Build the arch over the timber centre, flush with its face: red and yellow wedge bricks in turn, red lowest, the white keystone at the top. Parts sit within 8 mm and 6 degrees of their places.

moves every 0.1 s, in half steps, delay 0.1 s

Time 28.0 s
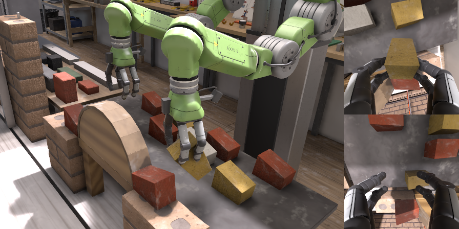C527 R465604500498600502568503427066t518459646i518541646m482541646r482459646e528559542 L509601405502600501541500409049t519532646i518467646m482467646r482532646e568557449

R605512487516414499500 L485478476526416509500
R605514487517414498500 L485482476528416506500
R605516484517414498500 L485486476530416503500
R605518484518414496500 L485488476533418500500
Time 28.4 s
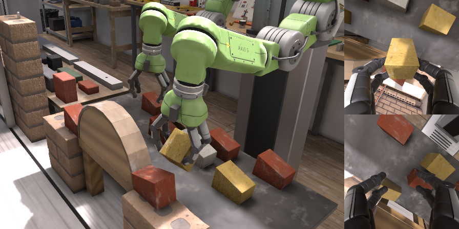C527 R487606497492599510598509483066t518459646i518541646m482541646r482459646e539557551 L505598401489598517586518453049t519533646i518467646m482467646r482532646e567550442

R602520485519420495500 L483490477535420497500e493476460
R598522484518426493500 L483494477538422494500
R582520485515438494500 L484498478540424490500
R561516489512454494500 L483498479540430490500
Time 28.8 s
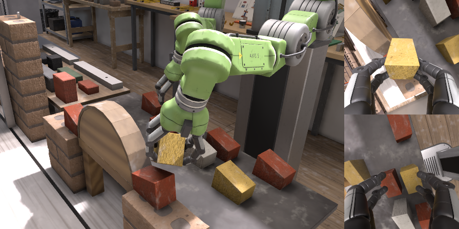C527 R508610494486597518591506542066t518459646i518541646m482541646r482459646e540555556 L501597396477592532597519515049t519533646i518467646m482467646r482532646e566544434

R540510493508472496500 L485498483534442491500
R520504497502488497500 L488498489527456491500
L494498495516474495500
L498496499507490498500
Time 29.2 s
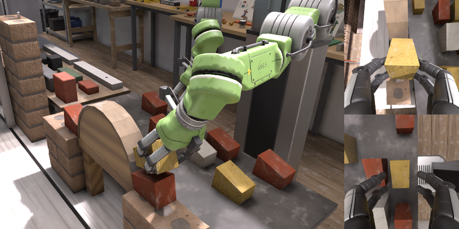C527 R517613492483596521578500563066t518459646i518541646m482541646r482459646e539555555 L497598392467584543581502558049t519532646i518467646m482467646r482532646e565539427

hold
R500500503
L502496504500500503500
hold
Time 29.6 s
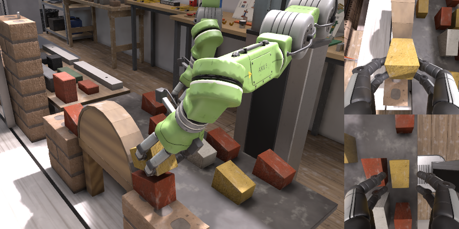C527 R517613492484597520578500562066t518459646i518541646m482541646r482459646e539555555 L496598392467584544578499562049t519532646i518467646m482467646r482532646e564538426

hold
hold
L502494501
R499500502 L500492503
hold
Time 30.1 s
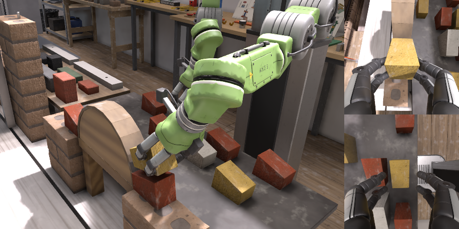C527 R517613492484597520578500562066t518459646i518541646m482541646r482459646e539555555 L496598392466583544578500562049t519532646i518467646m482467646r482532646e565539426

R500500503
hold
hold
R499510504 L501504506
R500520507 L498514509
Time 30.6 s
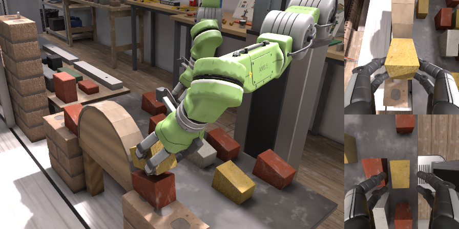C527 R517613492484597520578500562066t518459646i518541646m482541646r482459646e539555555 L496597392466583544578500562049t519532646i518467646m482467646r482532646e565538426

R498530509499498502500 L497516510
R496536509 L497512508
R497538508 L498508506
R498534506 L499506504
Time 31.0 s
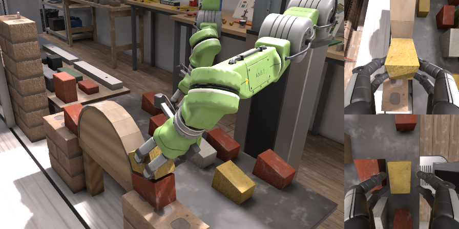C527 R516620493483597520578500563066t518459646i518541646m482541646r482459646e540558557 L495602393466583544578500562049t519532646i518467646m482467646r482532646e564540427

R499528504
R499520504
hold
R500502503
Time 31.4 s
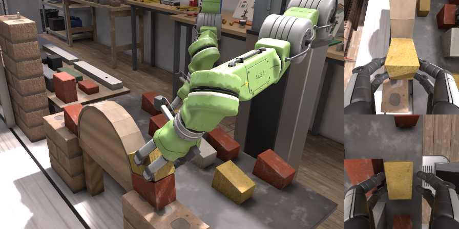C527 R516626494483597520578500563066t518459646i518541646m482541646r482459646e540560557 L495602393466583544578500562049t519532646i518467646m482467646r482532646e564541427

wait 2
Rt500503500i500497500m500497500r500503500 L499500504t500475492i500536487m500537486r500464487
Rt500508500i500491500m500492500r500509500 Lt500491498i500513497m500513497r500487497
Rt500502500i500498500m500498500r500502500 Lt500501500i500500501m500500501r500500501
Rt500514498i500481497m500481497r500520497 L499498504500500500500t500501500i500499500m500499500r500501500
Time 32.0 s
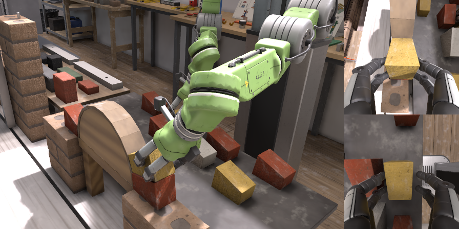C527 R516626493483597520578501563061t518461646i518538646m482538646r482461646e540560557 L495603393465583543578500562050t519533646i518467646m482467646r482533646e564541427

Rt500526493i500465488m500464488r500537488 Lt500501500i500498500m500498500r500501500
Rt500535488i500454480m500454480r500548480 Lt500501500i500498500m500498500r500501500
Ri500457480 L501498506t500505500i500495500m500494500r500505500
Ri500457481 Lt500506500i500495500r500506500
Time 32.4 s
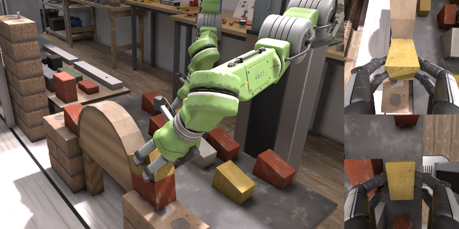C527 R516626494483597520578500563050t518466646i518532645m482532646r482466646e540561557 L495602393465583543578500562055t519536646i518465646m482465646r482536646e564541427

Rt500531489 Lt500504500r500505500
Rr500544481 Lr500502500
R500494503 L502496501
R502480501 L502480501498500499500
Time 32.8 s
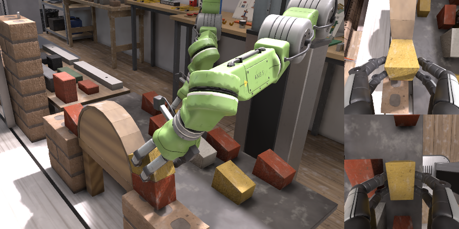C527 R516626494483597520578500563049t518466646i518532645m482532646r482467646e540561557 L495602394465583544578500562065t519541646i518460646m482460646r482541646e564541427

R502460497502502501500 L504460501495500496500
R503436500500504503500 L508440499489500494500
R499418502497508508500 L514430498486500492500
R482418504492520514500 L529438512482500491500
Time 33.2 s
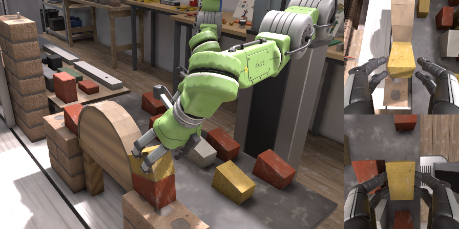C527 R516619493483596520579501562049t518466646i518532645m482532646r482467646e540558557 L496595393467586540578501563065t519541646i518460646m482459646r482541646e565538428

R462432504489532522500 L545456527479500494500
R437452500489532522500 L559482548478502496500
R416466494493526520500 L566504565480506497500
R403476489496518515500 L565522577482510497500
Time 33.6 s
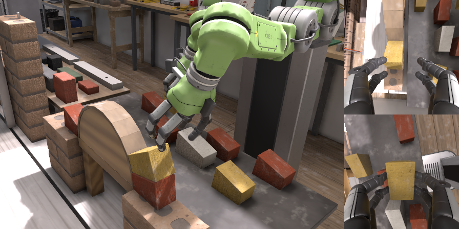C527 R508605494475595517588515546049t518467646i518532645m482532646r482467646e540554558 L504586398471592526578507562065t519541646i518460646m482459646r482541646e572539440

R397480484502510511500e495500474 L560532583484510495500e564544587
R396482481506504509500e478496440 L554540587486508495500e535526547
R397482477508502509500 L549546590489508494500
R398478472511498506500 L544548591490504493500
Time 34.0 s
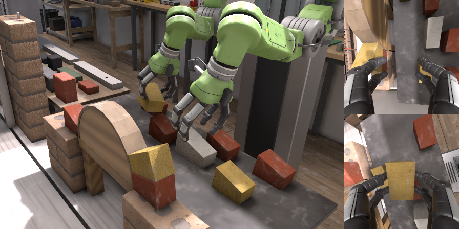C527 R486602491469593520590522538049t518467646i518532645m482532646r482467646e538554548 L517592414475595516582513556065t519541646i518460646m482459646r482541646e586547458

R401476472512494504500 L542548593496502489500
R402472470515492504500 L544540591500500490500
R401474468517490501500 L549536590503496492500
R404476462517486498500 L555532590504494491500
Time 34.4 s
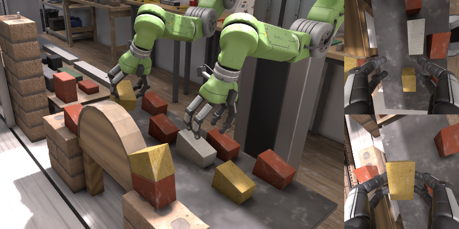C527 R464598485467590528589519542049t518467646i518532645m482532646r482467646e527551532 L526601433480597511583511554065t519541646i518460646m482459646r482541646e600550472

R406478456518482496500 L556530588504492491500
R416486448519480495500 L553530583504492491500
R429492448518478493500 L546532575506492492500
R448494453513480493500 L535532557505494494500
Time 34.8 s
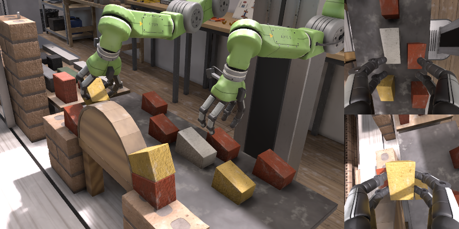C527 R444595477468587537584508553049t518466646i518532645m482532646r482467646e512544515 L538608452486598512581505559065t519541646i518460646m482459646r482541646e615549480

R465492463508484496500 L526526538504496495500
R482492481 L514514521
R496494495500496500500 L506504509
L503500502500498500500
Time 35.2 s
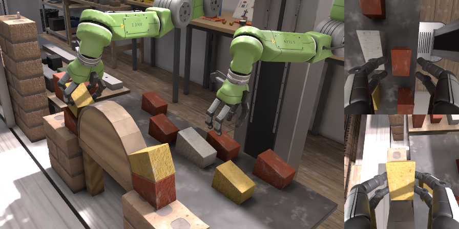C527 R436595470468585541578500562049t518466646i518532645m482532646r482467646e504539505 L543613460489599513579501562065t519541646i518460646m482459646r482541646e622551481

hold
L502498501500500500500
Le491556498
hold
L502500501
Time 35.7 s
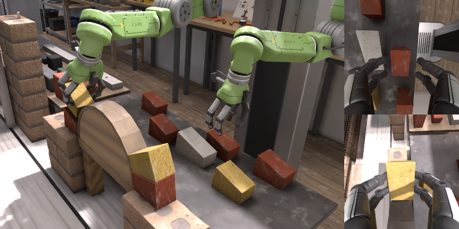C527 R436595469468586540578500563049t518466646i518532645m482532646r482467646e504539505 L543613460489599513578501562065t519541646i518460646m482459646r482541646e622552481

L502502501
L502502501
hold
hold
R502504494502500501500 L502514501
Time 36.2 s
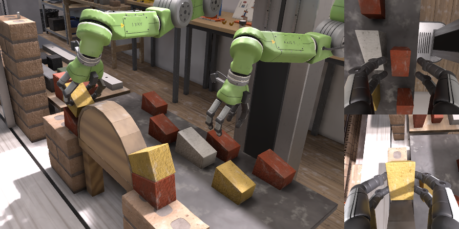C527 R436595469468586540578500563049t518466646i518532645m482532646r482467646e504539505 L543614460489599513578500562065t519541646i518460646m482459646r482541646e622552481

R503512490503502502500 L502530501
R504516491 L499542502
R505512494 L500546503
R505510496 L499538504500500500500
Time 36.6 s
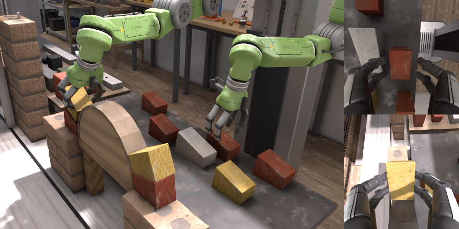C527 R436598468467585542578500562049t518466646i518532645m482532646r482467646e503539503 L543620460489599513578500562065t519541646i518460646m482459646r482541646e622554481

R504504498 L500528503
L500514503
hold
hold
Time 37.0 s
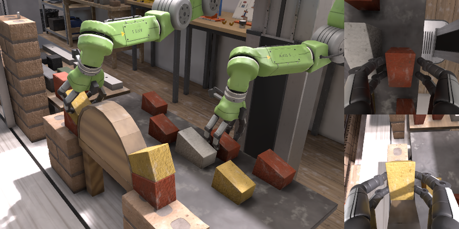C527 R436600467467585542578500562049t518466646i518532645m482532646r482467646e503540502 L543626461490599513578500562065t519541646i518460646m482459646r482541646e621556480

L502500501
R502498501t500524493i500466488m500466488r500535488 Lt500497500i500503500m500503500r500497500
Rt500508499i500488498m500488498r500513498 Lt500491500i500508500m500508500r500492500
Rt500499500i500501500m500500501r500499500 Lt500499500i500502500m500502500r500498500
Rt500499500m500501500r500499500 Lt500492499i500514498m500514498r500487498
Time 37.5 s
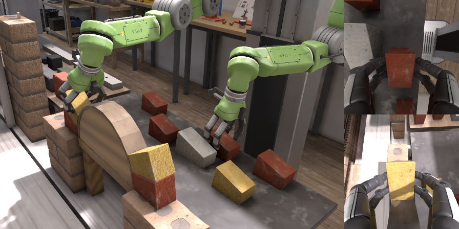C527 R436600467467585541578500562051t518466646i518533646m482533646r482466646e503540502 L543626461489599513578500562057t519536646i518463646m482463646r482537647e621556480

Rt500498500i500501500m500501500r500498500 Lt500481496i500530492m500530492r500471492
Rt500498500i500501500m500501500r500498500 Lt500468490i500546482m500546482r500456482
Rt500495500i500506500m500506500r500495500 Lt500468488i500546479m500546479r500454479
Rt500493500i500509500m500509500r500493500
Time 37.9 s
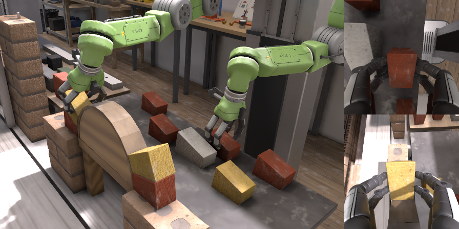C527 R436600467467585542578500562056t518463646i518535646m482535646r482464646e503540502 L543626461489599513578500562050t519532646i518467646m482467646r482532646e621556480

Rt500495500
Ri500504500m500504500 Lr500456480
R499498504
R491490516498500499500 L498494506495500496500
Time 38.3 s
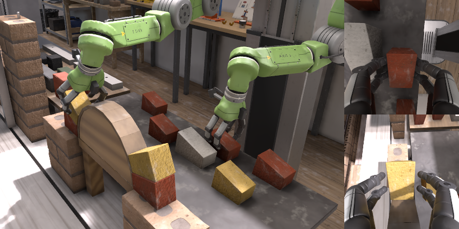C527 R436600467467585542578500562069t518457646i518543646m482543646r482457646e503540502 L543626461489599513578500562049t519532646i518467646m482467646r482532646e621556480

R479482531 L496488509487500490500e490504480
R465472549496500499500 L492476511479498484500e482508471
R454464563494502498500 L492460511476500479500e470510470
R455460572490508497500 L496436499474510478500e463508476
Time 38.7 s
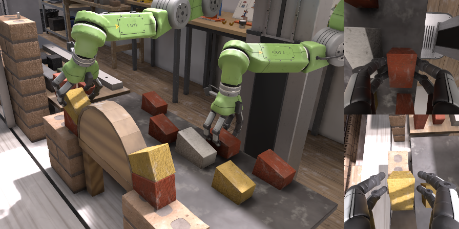C527 R430596474468586540578501562069t518457646i518543646m482543646r482457646e502540506 L542623462498600503578500563049t519532646i518467646m482467646r482532646e620557477

R467464576486512499500e491498526 L501416483473526479500e461498485
R502478570483516499500 L493414467479552481500
R539494560478520499500 L481426455485578481500
R571512549475522496500 L472440448490592477500
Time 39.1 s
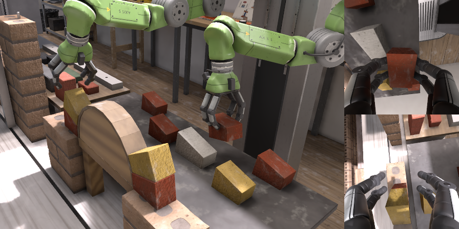C527 R427590489472591532584507554069t518457646i518543646m482543646r482457646e502540517 L541608457510598484592497539049t519532646i518467646m482467646r482532646e612557473

R588522540475522493500 L464448445491598476500
R598532530477518490500 L454454442492598474500
R602536518480512487500 L446460439491594473500
R602540502484502485500 L440464437490588470500
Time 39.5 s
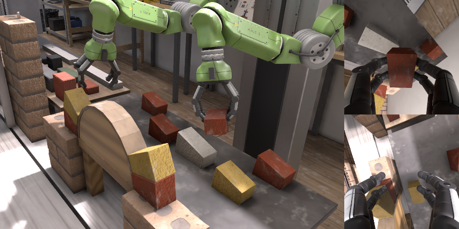C527 R446595496480596518591512540069t518457646i518543646m482543646r482457646e516548531 L532598445511595470594480471049t519532646i518467646m482467646r482532646e601558472

R600540488487494485500 L434464435490584467500
R600540478488488483500 L429464435489578464500
R602540475488482483500 L426464439491576463500
R602538475488480483500 L428462443493576457500
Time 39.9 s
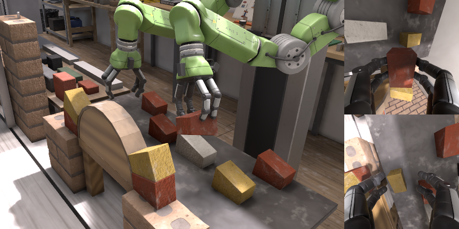C527 R467603493489599506589507544069t518457646i518543646m482543646r482457646e528554540 L518592430513590457553457427049t519532646i518467646m482467646r482532646e584561470

R603536478488480483500 L430460447495576451500
R597534478488480483500 L430460449498574446500
R589530480489480484500 L432464453502572441500
R572524482491484488500 L434472455509570436500
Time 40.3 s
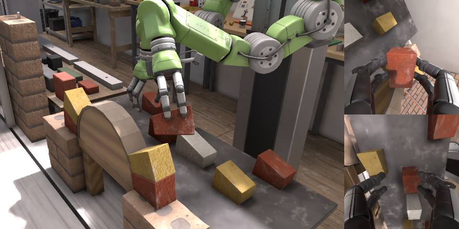C527 R487611487500600497582502557069t518457646i518543646m482543646r482457646e536557547 L502585419520583447489448415049t519532646i518467646m482467646r482532646e564559466

R553518487493490492500 L436482456515566434500
R530510493495494494500 L440490457520556435500
L448496463522548441500
L461496472520536455500
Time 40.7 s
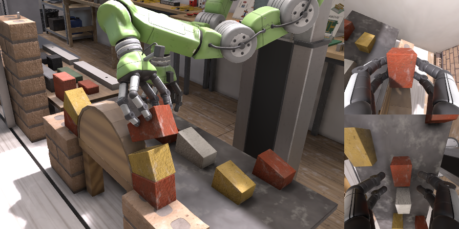C527 R497614485505600493578500562069t518457646i518543646m482543646r482457646e539559551 L489583409536576446435479427049t519532646i518467646m482467646r482532646e543551460

R503500502500500500500 L476496482517526468500
L490494490509514484500
hold
L504494501500502500500
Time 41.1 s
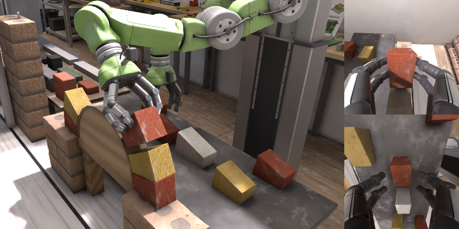C527 R496614485505600493578500562069t518457646i518543646m482543646r482457646e540559551 L484583406543573447422500437049t519532646i518467646m482467646r482532646e533541457

L504496501
hold
hold
R501498498 L503494500
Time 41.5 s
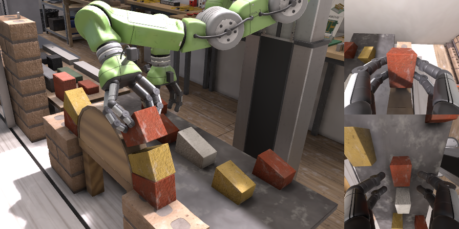C527 R497614485505600493578500562069t518457646i518543646m482543646r482457646e540559551 L484583406542573447422500438049t519532646i518467646m482467646r482532646e533542457

hold
R503498500 L503494500
hold
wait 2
R503512500 L502506504
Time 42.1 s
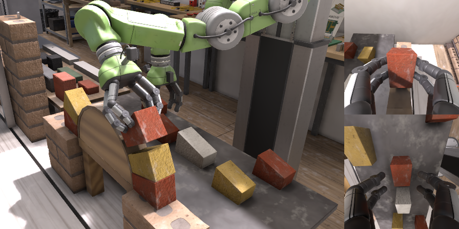C527 R497614485505600493578500562069t518457646i518543646m482543646r482457646e539559551 L484583406542573447422500438049t519532646i518467646m482467646r482532646e533541457

R504528501 L504514505500498500500
R504542501 L504518505
R503548500 L502514504
R504548498 L499510504
